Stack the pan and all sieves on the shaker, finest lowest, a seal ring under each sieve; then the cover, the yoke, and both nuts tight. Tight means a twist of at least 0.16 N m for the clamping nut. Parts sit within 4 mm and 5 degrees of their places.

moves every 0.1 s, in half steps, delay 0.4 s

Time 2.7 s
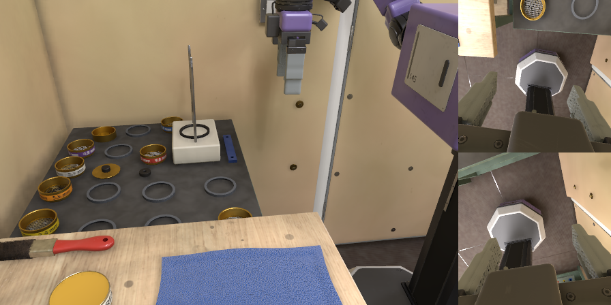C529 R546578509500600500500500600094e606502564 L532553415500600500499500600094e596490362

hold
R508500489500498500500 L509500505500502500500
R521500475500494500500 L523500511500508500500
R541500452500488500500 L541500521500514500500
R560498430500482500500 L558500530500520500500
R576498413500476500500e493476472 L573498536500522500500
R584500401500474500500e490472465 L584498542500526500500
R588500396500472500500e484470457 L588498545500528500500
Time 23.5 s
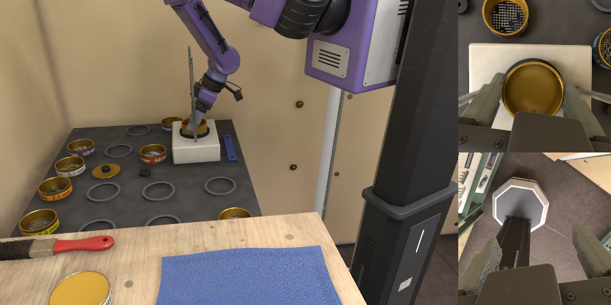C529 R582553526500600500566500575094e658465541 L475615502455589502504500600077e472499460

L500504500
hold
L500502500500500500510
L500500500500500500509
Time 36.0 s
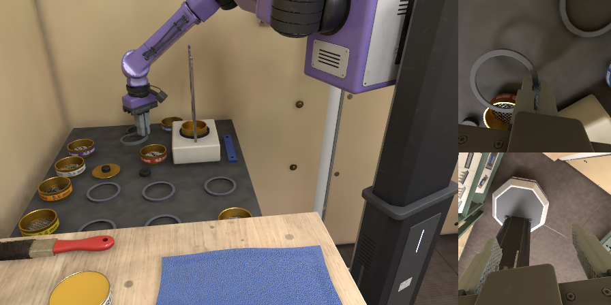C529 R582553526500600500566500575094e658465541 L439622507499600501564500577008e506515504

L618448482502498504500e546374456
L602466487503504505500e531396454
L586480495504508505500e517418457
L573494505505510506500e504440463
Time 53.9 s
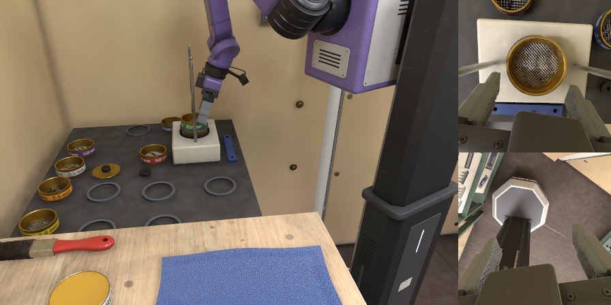C529 R582553526500600500566500575094e658465541 L486608502472596499499500600086e492477473

L520542384502466477460
L509542374504464480460
L497544373503464483475
L493544377505464487500
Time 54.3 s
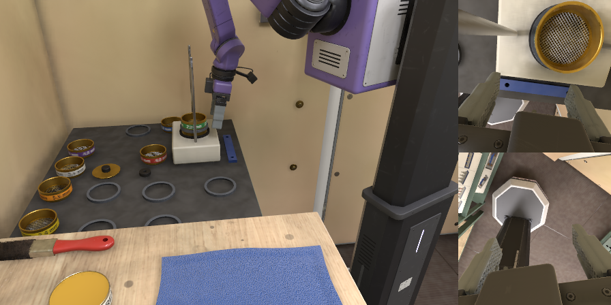C529 R582553526500600500566500575094e658465541 L495611493486599498487500599080e486479467

L491544387502468490500
L490542400501472493500
L494536421500478496500
L495528443501484497500
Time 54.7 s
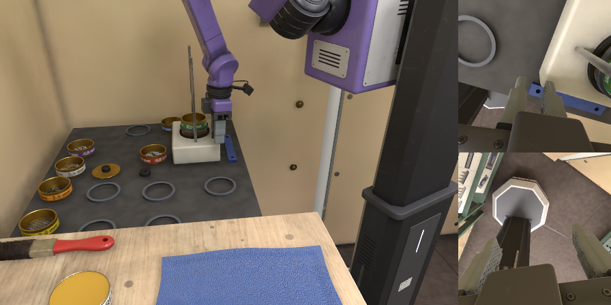C529 R582553526500600500566500575094e658465541 L495618473497600499468500595023e476485452

L499518465500490500500
hold
L499502494
hold
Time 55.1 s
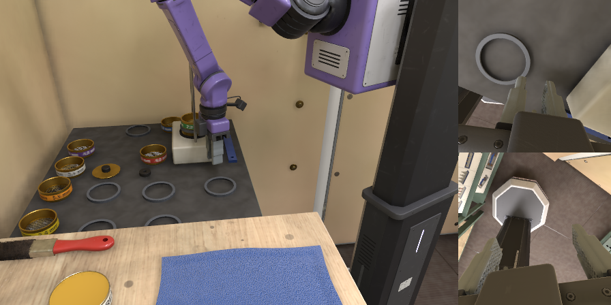C529 R582553526500600500566500575094e658465541 L494624459501600500455500590023e472491438

hold
hold
L500514500
L498530501
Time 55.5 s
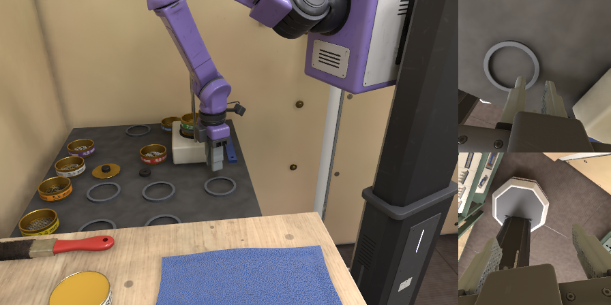C529 R582553526500600500566500575094e658465541 L494625457500600500454500589023e471492435

L498544501
L498550501
L498546501
L498540501
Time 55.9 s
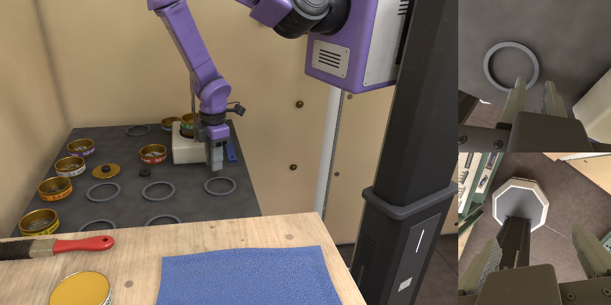C529 R582553526500600500566500575094e658465541 L494627457500600500454500589023e470494435

L500526500
hold
hold
hold
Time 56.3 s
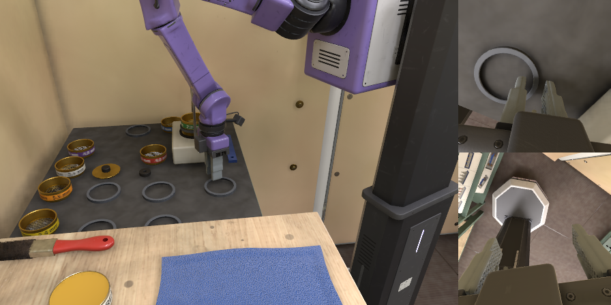C529 R582553526500600500566500575094e658465541 L493634457500600500454501589023e467503434

hold
L500500500500502500482
hold
hold
L501500502500500500500
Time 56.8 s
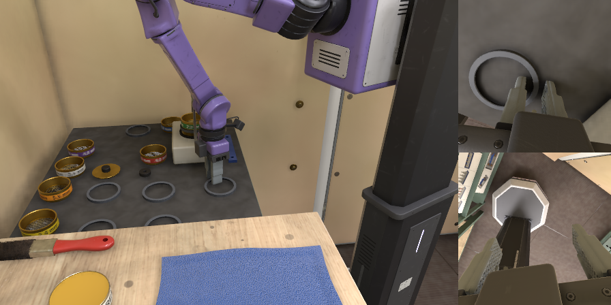C529 R582553526500600500566500575094e658465541 L493636457500600500454500589023e467505433

hold
hold
L500500500
hold
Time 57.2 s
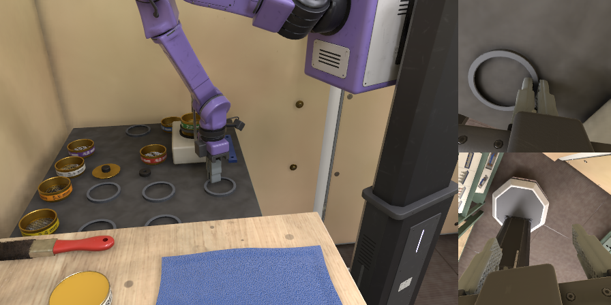C529 R582553526500600500566500575094e658465541 L493636457500600500454500589007e467505433

hold
L505482511501506497500
L514464524504516494500
L529448548506532490500e517442554
L543440568505548487500e526430587
L554432585505562487500e546416631
L558426594503572488500e580398668
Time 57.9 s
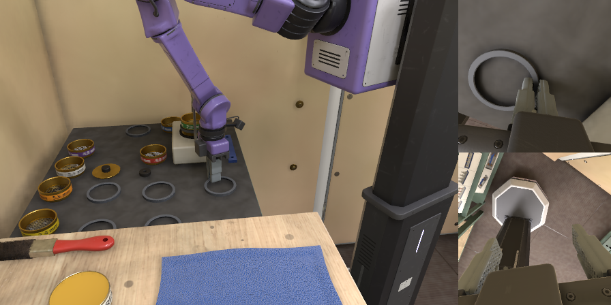C529 R582553526500600500566500575094e658465541 L494634459501600500456500590007e467503435

L551432589500568491500e605400674
L537442578499560494500e638408674
L524450568500550496500e677422673
L515452568501550497500e709438660
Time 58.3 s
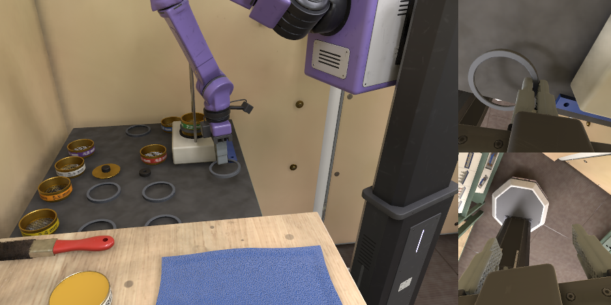C529 R582553526500600500566500575094e658465541 L501624470508600502485500599007e473490452

L505444580502562499500e729454633
L494436589500578500500e712468588
L478432594500590504500e654472540
L464440588502594508500e584478504
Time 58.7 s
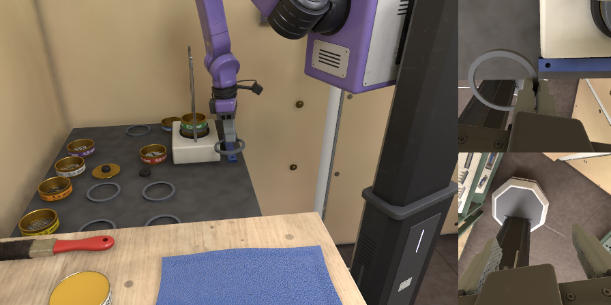C529 R582553526500600500566500575094e658465541 L505615483511599499516499599007e498476479

L445456575507594510500e523482489
L430474562509592509500e483492488
L420494542511586508500e451502490
L419508525510576506500e430510489
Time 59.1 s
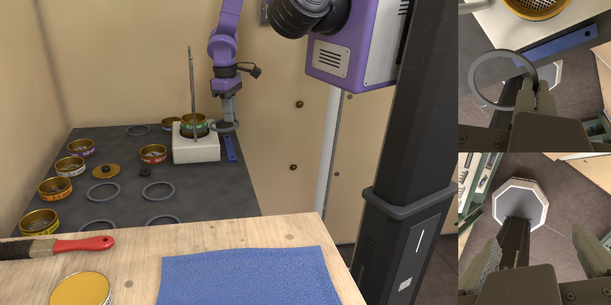C529 R583553526500600500566500575094e658465541 L504605497508600495557500582007e526471490

L434522509509558505500e430516491
L452526501506538504500e442520494
L472520498504520503500
L488510497
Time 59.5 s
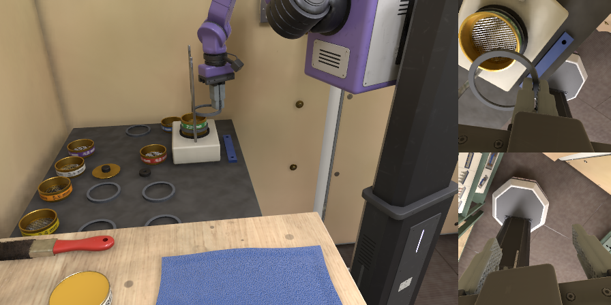C529 R582553526500600500566500575094e658465541 L492602505502600498589500546007e521471488

hold
hold
hold
hold
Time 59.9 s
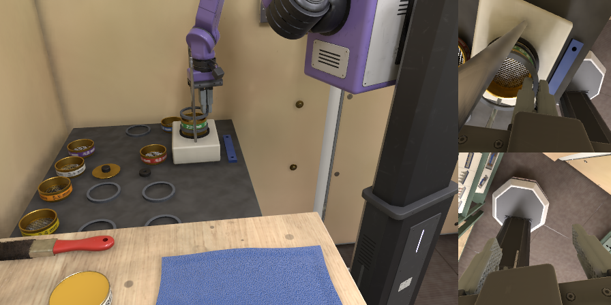C529 R582553526500600500566500575094e658465541 L486606505500600500595500530007e513473487

L500502500
L500506500
L500510500
L500512500
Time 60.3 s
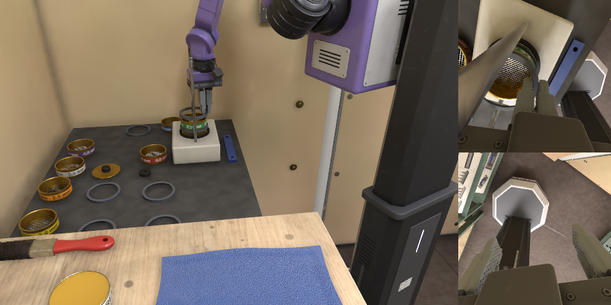C529 R582553526500600500566500575094e658465541 L486606505500600501595500530007e513473487

L500512500
L500512500
L500510500
L500510500
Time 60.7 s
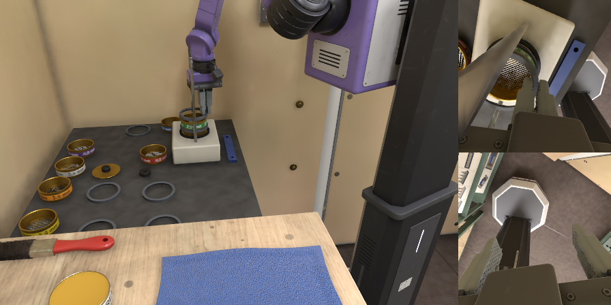C529 R582553526500600500566500575094e658465541 L486607505500600500595500530007e513474488

L502510499
L502508499
hold
L502506499499500498509
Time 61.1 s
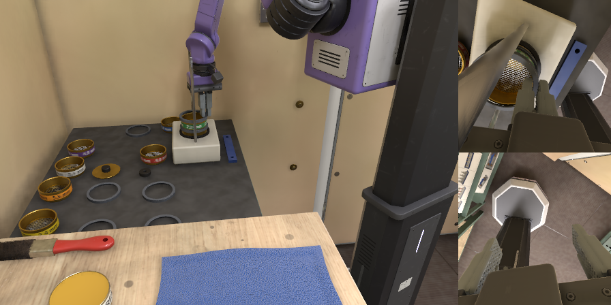C529 R582553526500600500566500575094e658465541 L486609505500600501595500530007e511476488

hold
L500504500
hold
hold
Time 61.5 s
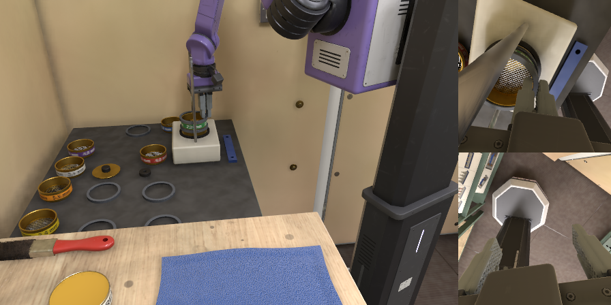C529 R582553526500600500566500575094e658465541 L486609505500600501595500530011e511476488

hold
hold
L500498500
L499486498
L496468495498496501500
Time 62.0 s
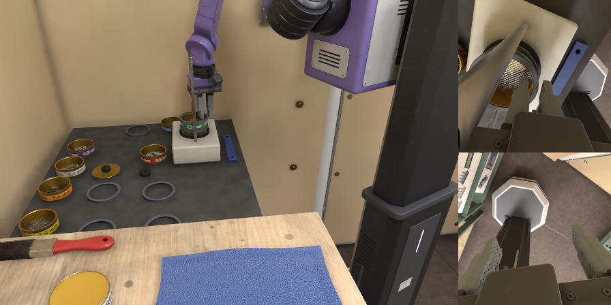C529 R582553526500600500566500575094e658465541 L486610505500600500595500530016e511476489

L489444485496488500500
L476424474493480499540
L458414458489468496540
L441414446487462495540
L427428435488458494531
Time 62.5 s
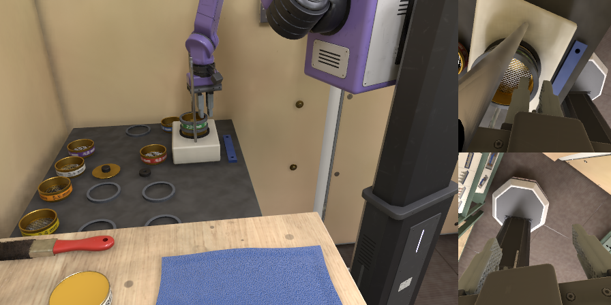C529 R582553526500600500566500575094e658465541 L485607505500600500595500531016e513474487

L417446428491458495500
L409468419494456496500e460498477
L403486411497456499500e442508476
L398504402501456502500e428516474
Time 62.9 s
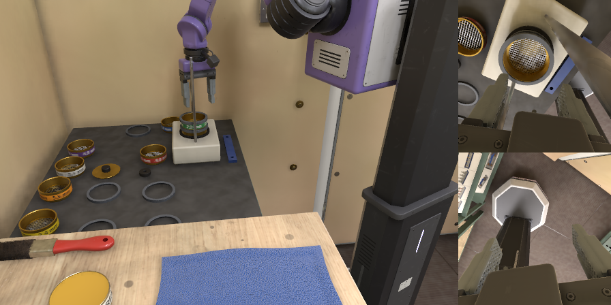C529 R583553526500600500566500575094e658465541 L479594498502600495589500546080e518467483

L397516399504458505500
L399526395505458506500
L401534394506460508500
L403538393505460511500
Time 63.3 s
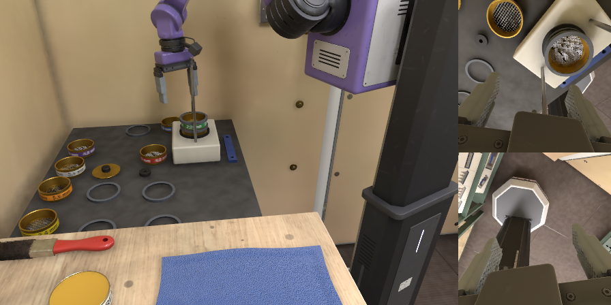C529 R582553526500600500566500575094e658465541 L465589486506600493575500566087e510468478

L405542392505462511500
L407546392504462514500
L407548393504462514500
L407550393505462515500e429554439
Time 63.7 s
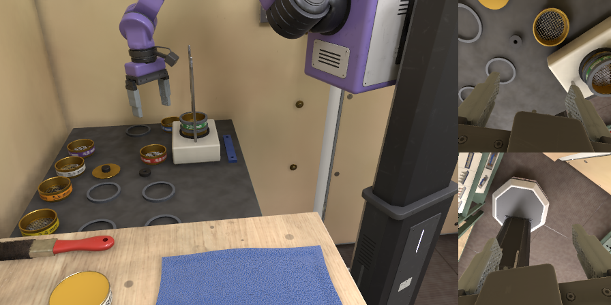C529 R582553526500600500566500575094e658465541 L449593470504600498558499581087e496472471

L407550393505464515500
L407552392505464515500
L408552391503464516500
L409554393503464516500
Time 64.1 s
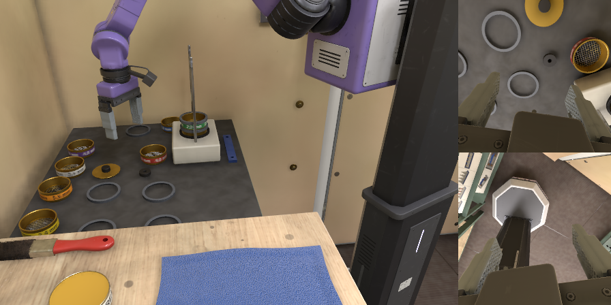C529 R582553526500600500566500575094e658465541 L434600453498600501540500592087e483479461

L409554393501464517500
L410556394501464517500
L413554395500464518500
L419550403500466518500
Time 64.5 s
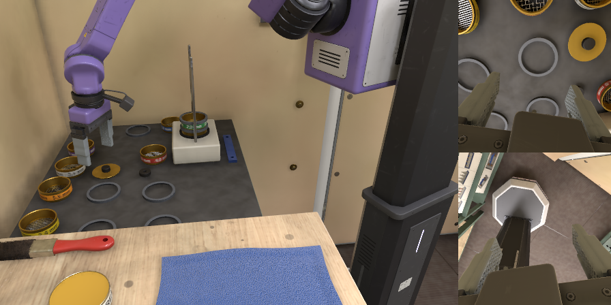C529 R582553526500600500566500575094e658465541 L420608436491600502521500598087e474489450

L428546414499470516500
L443538432500476513500
L459532451500484509500
L476520472499490507500
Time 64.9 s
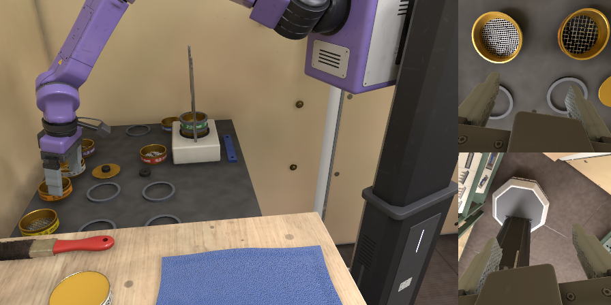C529 R582553526500600500566500575094e658465541 L406617419483598500502500600087e467502440

hold
L495504498
hold
hold
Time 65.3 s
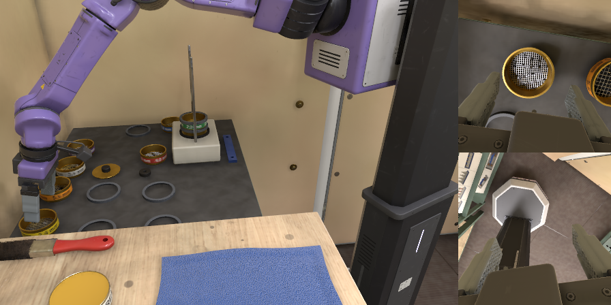C529 R582553526500600500566500575094e658465541 L397623409477597498489500599087e466512434

hold
L500512500502500499500
L500524500
L500536500
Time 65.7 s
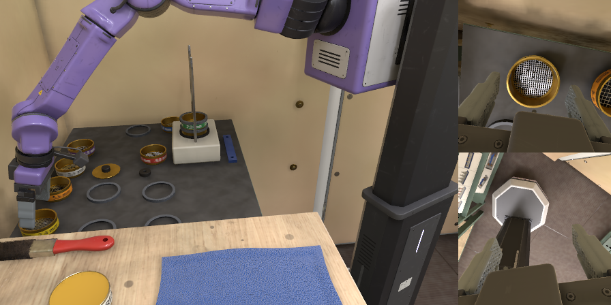C529 R582553526500600500566500575094e658465541 L396624408475597497487500599087e465513434

L500540500
L500536500
L500532500
hold
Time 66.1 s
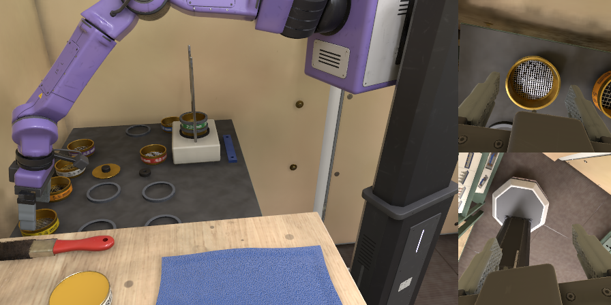C529 R582553526500600500566500575094e658465541 L396627408476597497487500599087e465516433

L500510500
hold
hold
hold
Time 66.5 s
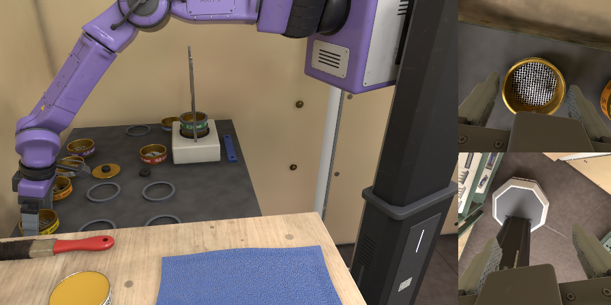C529 R582553526500600500566500575094e658465541 L396632408476597497487500599087e465521432

L500500500500500500478
hold
hold
hold
hold
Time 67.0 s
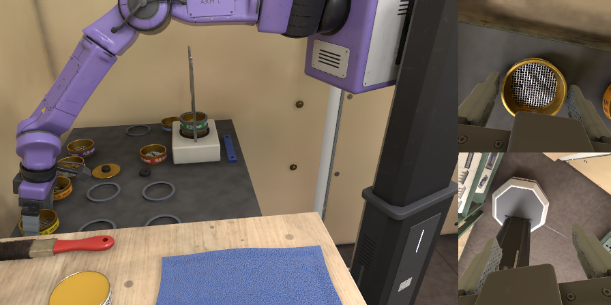C529 R582553526500600500566500575094e658465541 L396633408476597497487500599087e465521432

hold
L507484510
L516468524499498498500
L529452546e503432547
L542446564500496496500
L555444584499496494500
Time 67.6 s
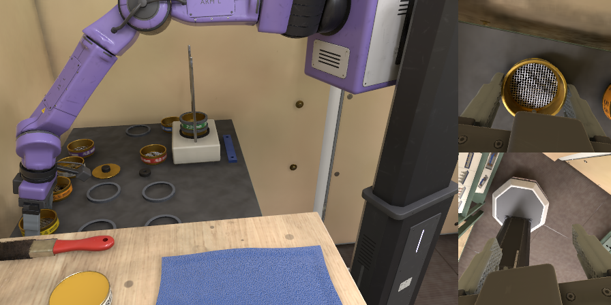C529 R582553526500600500566500575094e658465541 L396633408476597497487500599077e465521432

L564446598501494493500
L570448611500494491500
L573450616501494493500
L573454621500494491500
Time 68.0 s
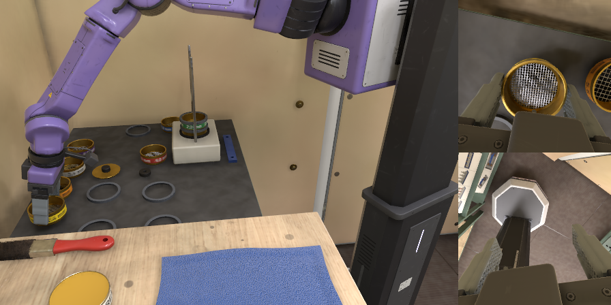C529 R582553526500600500566500575094e658465541 L401625416477597497486500599077e466509440

L573456622501496493500
L575458621501496493500
L576460623501496493500
L578462622501496493500e566458593
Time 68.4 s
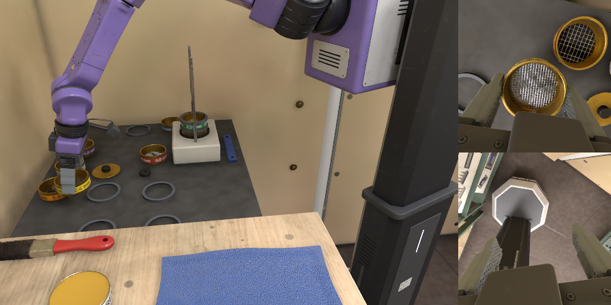C529 R582553526500600500566500575094e658465541 L412617434481598497483500598077e471497453

L578464622501498493500e571464590
L581466623e578466585
L582466621502500495500e582470579
L585468619e588472573
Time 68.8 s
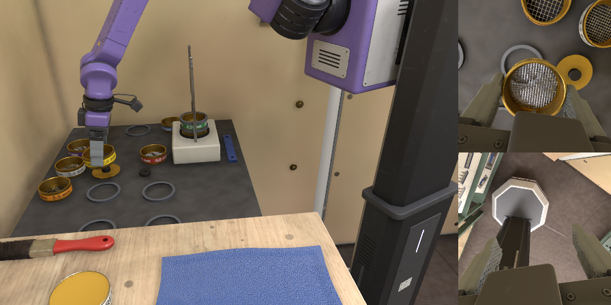C529 R582553526500600500566500575094e658465541 L424611453484599497480500598077e480488467

L588468615
L593472613501502497500
L595472608500504500500
L603476600499506503500
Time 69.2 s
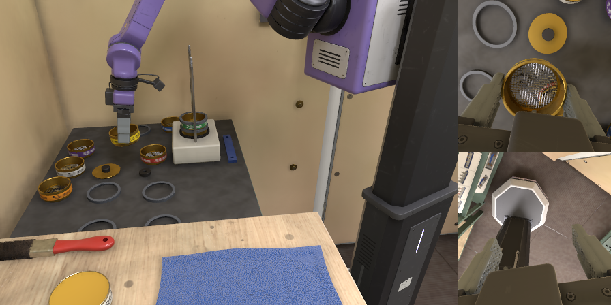C529 R582553526500600500566500575094e658465541 L436605472487599497480500598077e493483480

L607480591498506505500
L607488576499506507500
L602496560498506510500e592486521
L594506540499506512500e570484507
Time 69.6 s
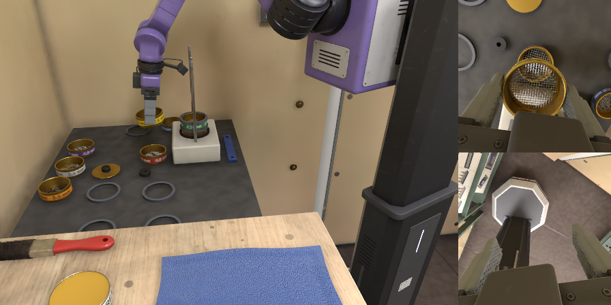C529 R582553526500600500566500575094e658465541 L451601490486599498481500598077e509479489

L583512525499506512500e554486501
L564516514498506510500e533492500
L544516508499504507500
L524514504
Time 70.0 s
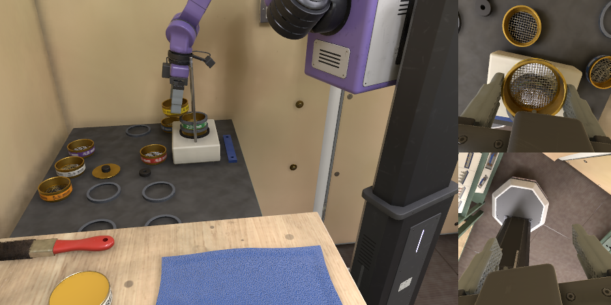C529 R583553526500600500566500575094e658465541 L467599501481598497484500599077e524476494

L512508501
hold
hold
hold
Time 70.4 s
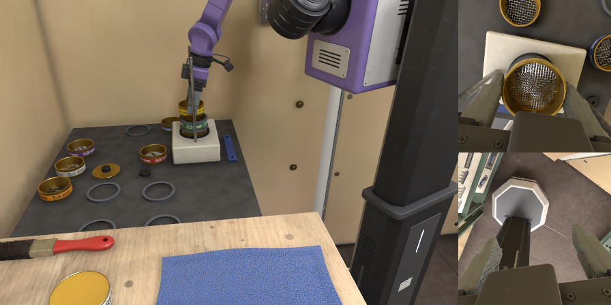C529 R582553526500600500566500575094e658465541 L476602503476597497487500599077e529475494

L499500498
L499504498
L499508498
L499510498
L500510500
L500510500
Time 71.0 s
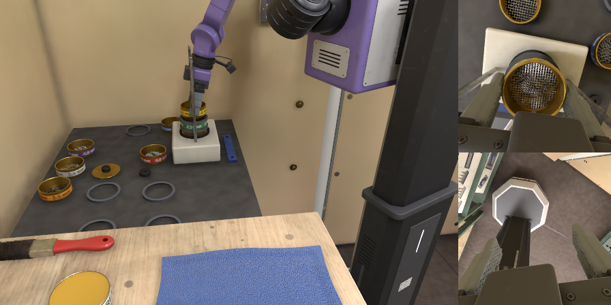C529 R582553526500600500566500575094e658465541 L476602502476597497487500599077e528475494

L500510500
L502510499
L502510499
hold
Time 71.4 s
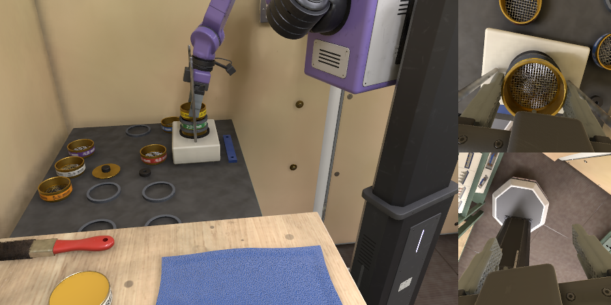C529 R582553526500600500566500575094e658465541 L476604502476597497487500599077e527476494

L500506500
hold
L500502500500500500510
L500500500500500500509
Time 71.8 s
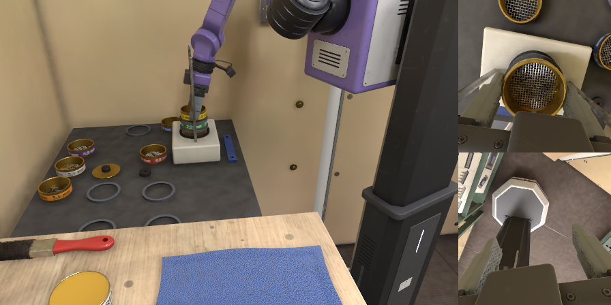C529 R582553526500600500566500575094e658465541 L476606502476597497487500599077e526477495

hold
hold
hold
hold
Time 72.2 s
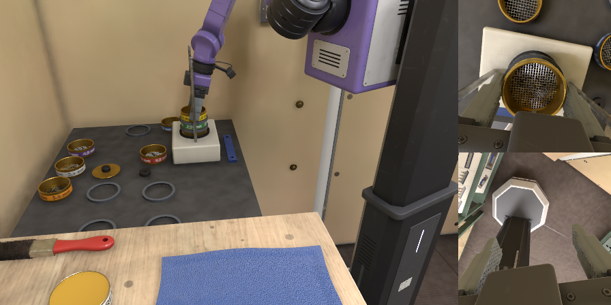C529 R582553526500600500566500575094e658465541 L476606502476597497487500599087e526478495

L497494499
L493490499
L484488499501500497500
L475488499500502496500
L461490496500504491500
L448492494501506488500
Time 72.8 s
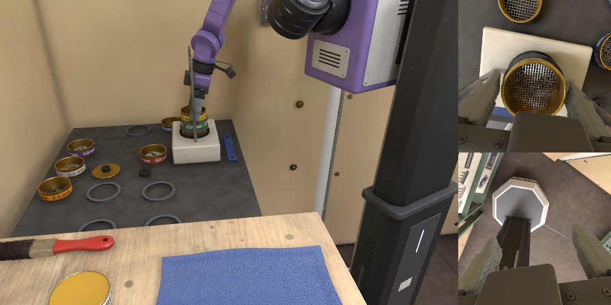C529 R582553526500600500566500575094e658465541 L476606502476597497487500599086e526477495

L432496488501510484500
L417500484503516479460
L403508468501528475460
L394518453501540473460
